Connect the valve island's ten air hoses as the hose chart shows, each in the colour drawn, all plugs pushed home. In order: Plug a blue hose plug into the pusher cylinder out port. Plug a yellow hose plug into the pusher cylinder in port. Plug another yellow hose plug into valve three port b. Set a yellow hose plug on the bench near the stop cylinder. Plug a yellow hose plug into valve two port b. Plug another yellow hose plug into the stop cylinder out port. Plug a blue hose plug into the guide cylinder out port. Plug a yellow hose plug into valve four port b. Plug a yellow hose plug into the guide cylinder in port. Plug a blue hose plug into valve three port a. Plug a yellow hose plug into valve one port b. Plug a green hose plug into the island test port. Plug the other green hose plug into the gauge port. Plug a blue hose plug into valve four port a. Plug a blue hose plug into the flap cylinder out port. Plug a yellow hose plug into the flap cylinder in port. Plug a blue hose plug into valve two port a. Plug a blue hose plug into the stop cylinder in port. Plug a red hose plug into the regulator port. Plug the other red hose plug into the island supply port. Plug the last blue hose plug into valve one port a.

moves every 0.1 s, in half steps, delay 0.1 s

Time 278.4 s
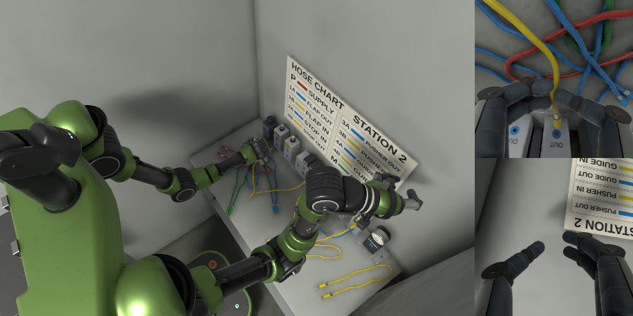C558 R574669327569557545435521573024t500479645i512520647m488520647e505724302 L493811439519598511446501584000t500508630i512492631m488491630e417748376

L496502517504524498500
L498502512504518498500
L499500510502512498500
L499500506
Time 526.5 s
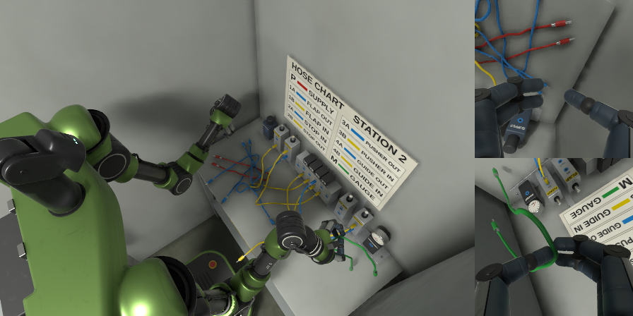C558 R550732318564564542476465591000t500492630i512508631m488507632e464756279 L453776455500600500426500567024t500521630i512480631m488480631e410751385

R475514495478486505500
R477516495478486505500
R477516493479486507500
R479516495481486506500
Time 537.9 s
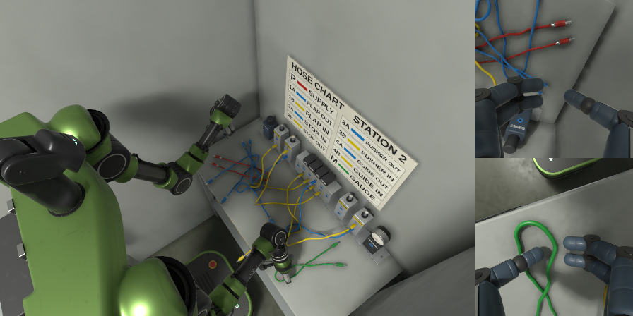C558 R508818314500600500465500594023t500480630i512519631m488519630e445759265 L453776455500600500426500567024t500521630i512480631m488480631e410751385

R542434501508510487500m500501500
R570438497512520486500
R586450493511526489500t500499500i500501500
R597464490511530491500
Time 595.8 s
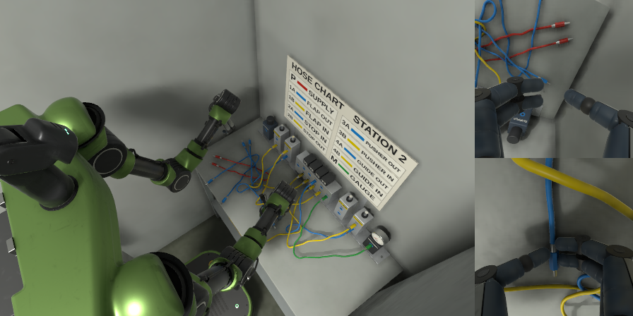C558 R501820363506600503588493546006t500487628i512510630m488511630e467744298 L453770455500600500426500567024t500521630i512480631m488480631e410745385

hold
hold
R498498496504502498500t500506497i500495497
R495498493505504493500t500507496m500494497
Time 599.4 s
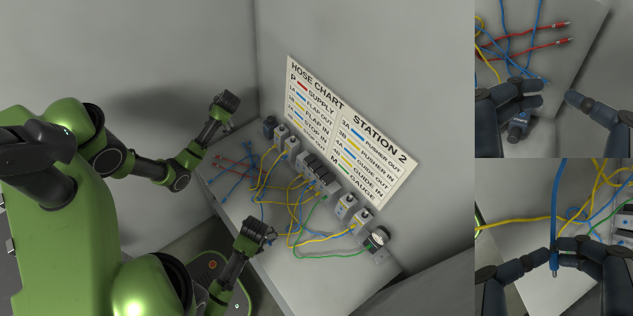C558 R497795336545585529573447543006t500488628i512510630m488511630e439752255 L453770455500600500426500567024t500521630i512480631m488480631e410745385

R513474508494478481500
R515478508494478481500
R517482510492480483500
R518484512492478483500
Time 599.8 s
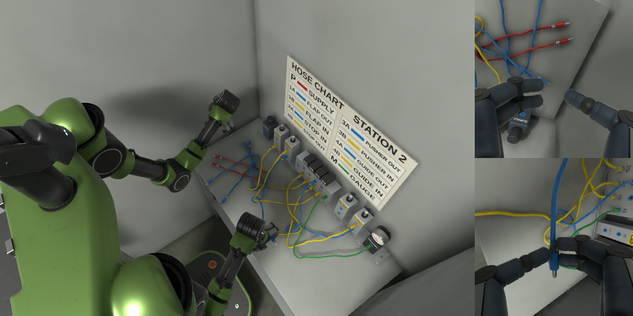C558 R500791338550580532560441554006t500488628i512510630m488511630e440752256 L453770455500600500426500567024t500521630i512480631m488480631e410745385

R520486514490478483500
R520486516490478485500
R520488518490478485500
R521488520488478487500
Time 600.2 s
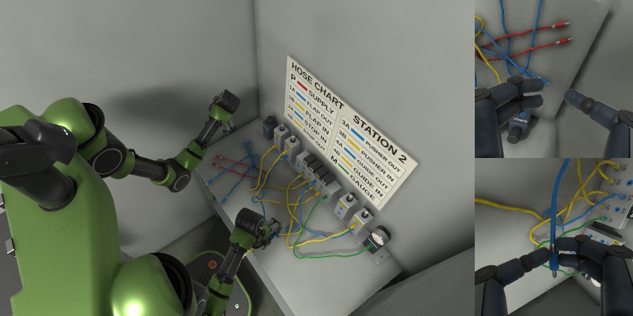C558 R504788341553577534546439565006t500488628i512510630m488511630e442752259 L453770455500600500426500567024t500521630i512480631m488480631e410745385

R521490522488478487500
R523490523486478488500
R523492523487476490500
R525492525487476492500
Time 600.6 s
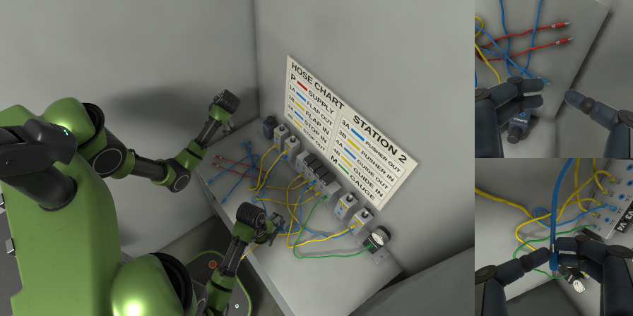C558 R508787345554576536531442575006t500488628i512510630m488511630e444752263 L453770455500600500426500567024t500521630i512480631m488480631e410745385

R525492525487476494500
R526492527485476494500
R523494525485476496500
R523494525486476498500
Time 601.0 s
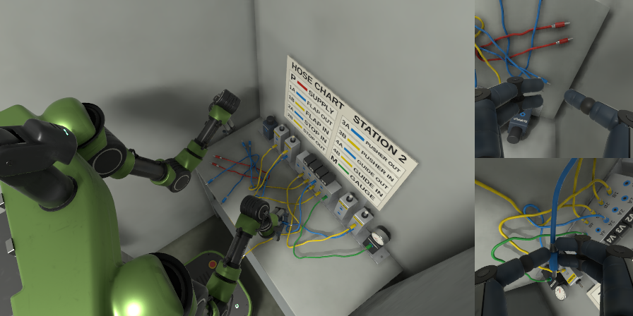C558 R513786350552577537517448584006t500488628i512510630m488511630e447752269 L453770455500600500426500567024t500521630i512480631m488480631e410745385

R523494525486476500500
R523496523484476502500
R523496523484476502500
R523498523487476506500
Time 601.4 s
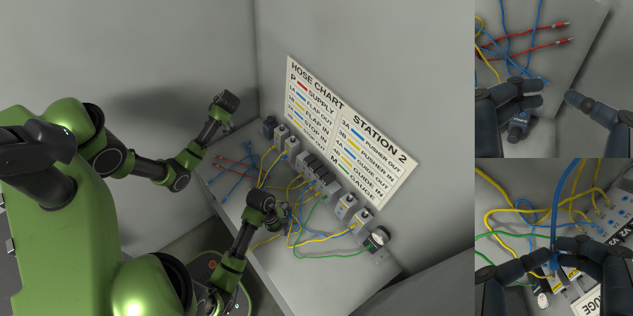C558 R517785355545581537504457590006t500488628i512510630m488511630e451752276 L453770455500600500426500567024t500521630i512480631m488480631e410745385

R523500521487476508500
R523500521487476510500
R523502519487476512500
R521504520487478512500
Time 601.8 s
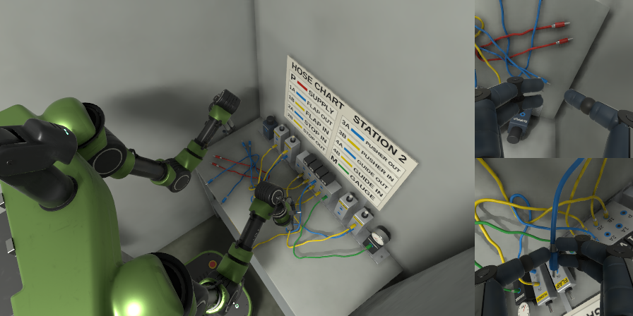C558 R521786360536586536491464593006t500488628i512510630m488511630e456750283 L453770455500600500426500567024t500521630i512480631m488480631e410745385

R521506520490478513500
R519504522490478515500
R519504520492478517500
R520506518492480517500
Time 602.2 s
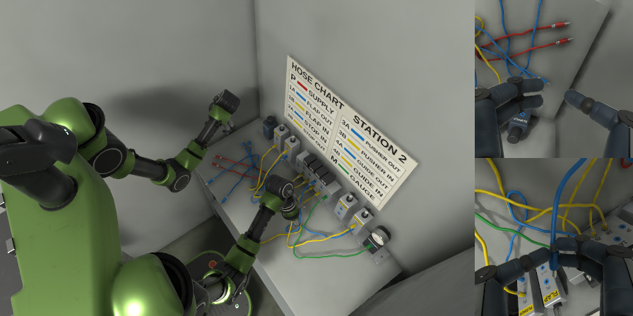C558 R525787364522591534481470593006t500488628i512510630m488511630e461748290 L453770455500600500426500567024t500521630i512480631m488480631e410745385

R520508518492480517500
R516506516494482515500
R514504514496484513500
R509502511497488510500
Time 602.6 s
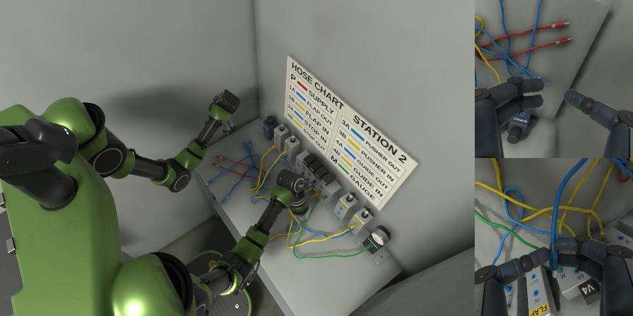C558 R529789368508595532472472592006t500488628i512510630m488511630e469744297 L453770455500600500426500567024t500521630i512480631m488480631e410745385

R507500507499490508500
hold
hold
hold
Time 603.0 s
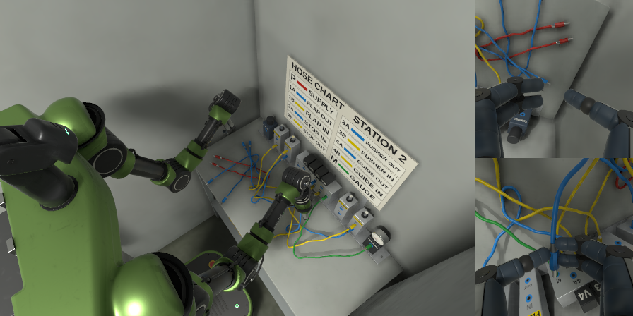C558 R529789369503595531469471591006t500488628i512510630m488511630e471743299 L453770455500600500426500567024t500521630i512480631m488480631e410745385

R504502501500498502500
R509504505500492504500
R518508514501486508500
R523512519501482512500
R527514523502482514500
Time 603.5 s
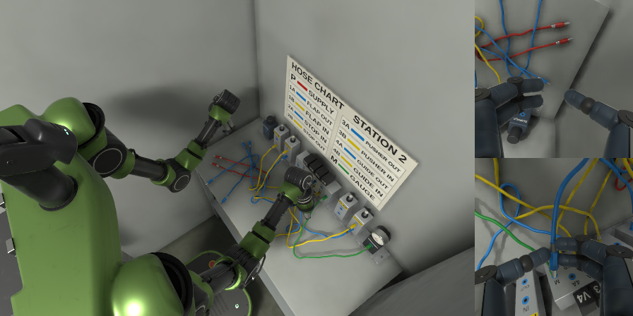C558 R531790370499595531466470589006t500488628i512510630m488511630e472742300 L453770455500600500426500567024t500521630i512480631m488480631e410745385

R529514523502482514500
R527514523503482512500
R525516525505482509500
R525516525505484507500
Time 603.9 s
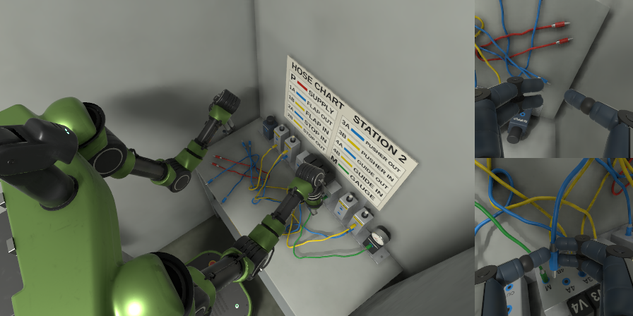C558 R536793375487594532459466585006t500488628i512510630m488511630e479736306 L453770455500600500426500567024t500521630i512480631m488480631e410745385

R525518525507484505500
R523518525506486503500
R521520524506488501500
R519516522506490501500
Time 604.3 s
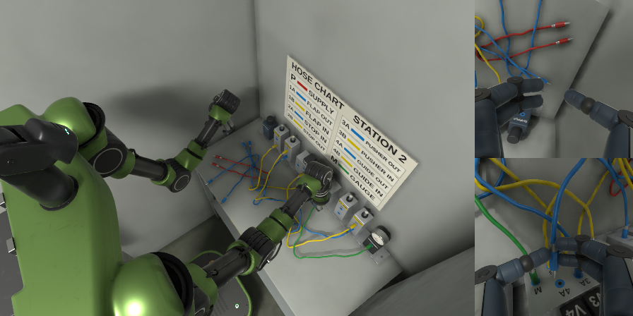C558 R540796380480592533452461579006t500488628i512510630m488511630e485731311 L453770455500600500426500567024t500521630i512480631m488480631e410745384

R514512516506492501500
R511508511504494500500
R509506507504496500500
hold
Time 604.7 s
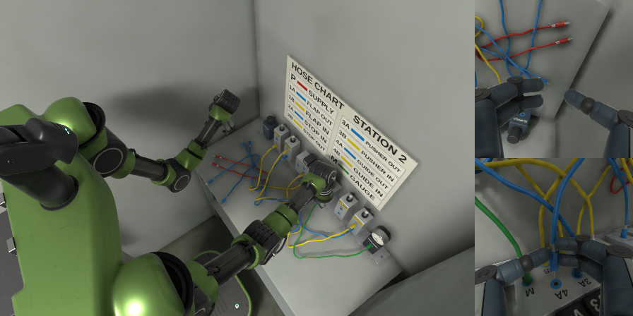C558 R543799384477591535448458575006t500488628i512510630m488511630e489726314 L453770455500600500426500567024t500521630i512480631m488480631e410745384

hold
hold
hold
hold
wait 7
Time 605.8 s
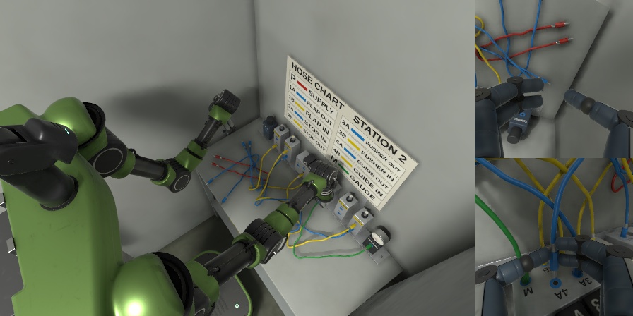C558 R544800384477590536448457574006t500488628i512510630m488511630e490726314 L453770455500600500426500567024t500521630i512480631m488480631e410745384

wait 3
R504498500498494502500
R508496503496490502500
R510496503
R508498503
R506498501500498500500
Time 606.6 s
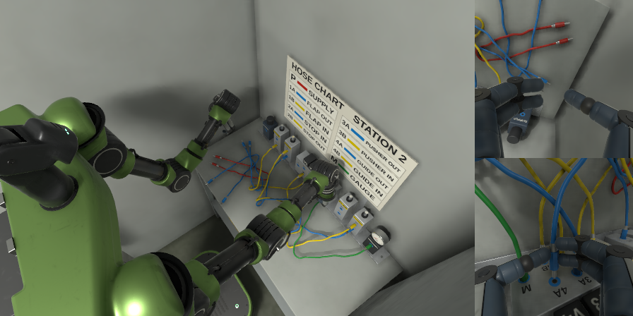C558 R545800385474591533445458572006t500488628i512510630m488511630e493722317 L453770455500600500426500567024t500521630i512480631m488480631e410745384

R506496501
R506496501
R506498501
R506496501
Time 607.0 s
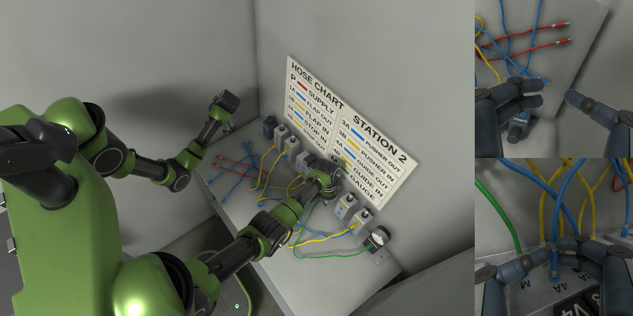C558 R547800386474591533444458572006t500488628i512510630m488511630e495718319 L453770455500600500426500567024t500521630i512480631m488480631e410745384

R506496501
R506496499
R506496499
hold
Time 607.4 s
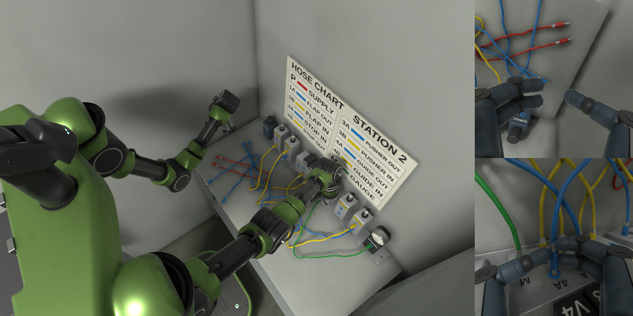C558 R548800387474591533445458572005t500488628i512510630m488511630e496717320 L453770455500600500426500567024t500521630i512480631m488480631e410745384

R504496500
hold
hold
hold
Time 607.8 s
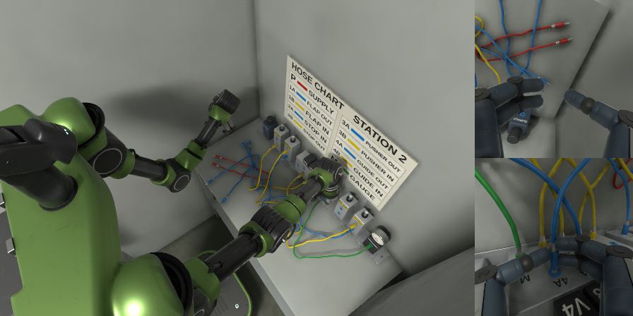C558 R549800387474591533444458572005t500488628i512510630m488511630e497715321 L453770455500600500426500567024t500521630i512480631m488480631e410745384

Rt500506497
Rt500504498i500497498m500496498
Rt500500501i500501499m500500499
Rt500497502i500504501m500502500
Rm500502500
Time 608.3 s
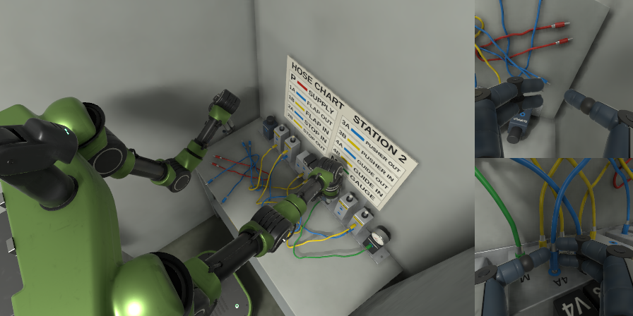C558 R549800387474591533444458572006t500488628i512511630m488512631e497715321 L453770455500600500426500567024t500521630i512480631m488480631e410745384

Rt500497501i500503501m500502500
Rt500499500
hold
hold
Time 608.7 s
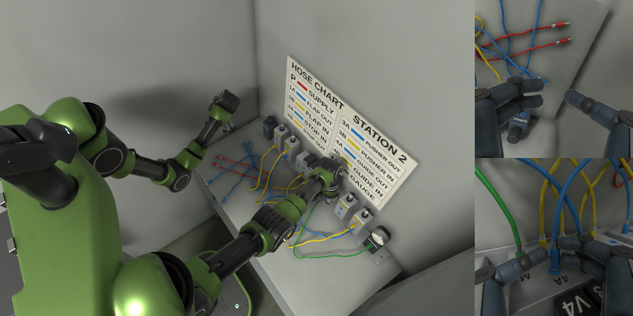C558 R549800387474591533444458572012t500485630i512514631m488514631e497715321 L453770455500600500426500567024t500521630i512480631m488480631e410745384

hold
R495498495
hold
hold
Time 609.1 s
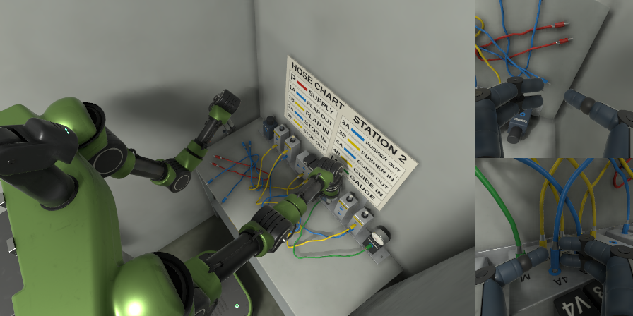C558 R549800387474591533444458572012t500485629i512514631m488514631e497715321 L453770455500600500426500567024t500521630i512480631m488480631e410745384

R496496497
hold
hold
hold
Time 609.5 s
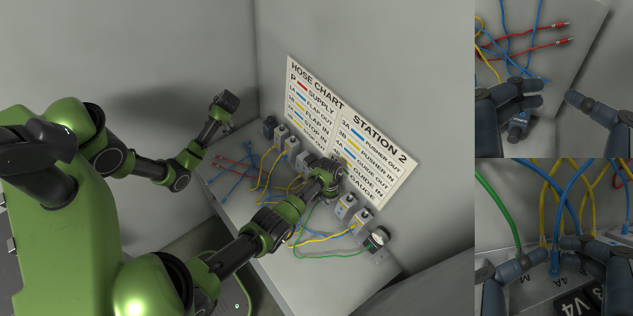C558 R548799387474591533444458572012t500485629i512514631m488514631e496716320 L453770455500600500426500567024t500521630i512480631m488480631e410745384

R496500497505506493500t500499500i500502500m500501500
R494500497509508489500t500504500i500495500m500496500
R494502497509508489500t500505500m500495500
Rm500495500
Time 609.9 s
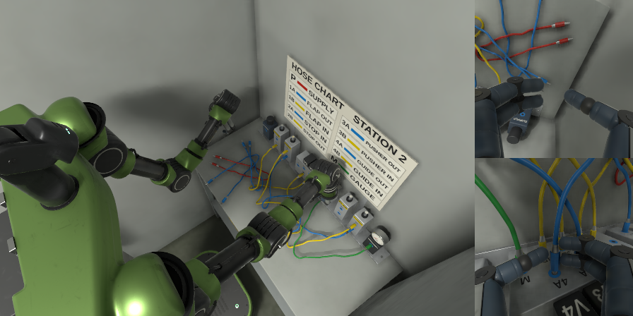C558 R548800387479591536445458572010t500486629i512513631m488513631e493721318 L453770455500600500426500567024t500521630i512480631m488480631e410745384

Rt500500499m500501500
Rt500507496i500494497m500495497
Rt500513491i500490494m500490494
Rt500517488i500486491m500486492
